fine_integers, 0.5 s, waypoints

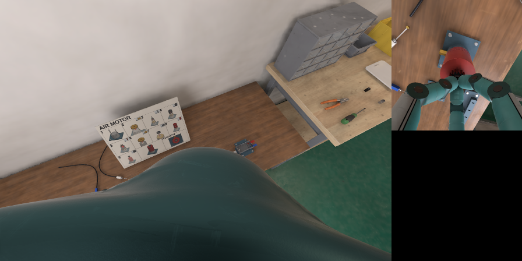R 74 349 141, 0 1 -100, -93 -36 -1, 1, tips 0 -7 153, 10 6 153, -7 4 153. Base. Camera 90 1 957, 44 7 -90, 14 -99 0
7435,34942,14086,-25788,17733,111,122,0,-708,15281,979,565,15275,-722,417,15264,0,0,0

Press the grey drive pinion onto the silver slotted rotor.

7556,34866,14190,-25888,17803,11,4741,0,2588,12715,-2830,-1640,11504,3176,-1882,11274,1,-3,2
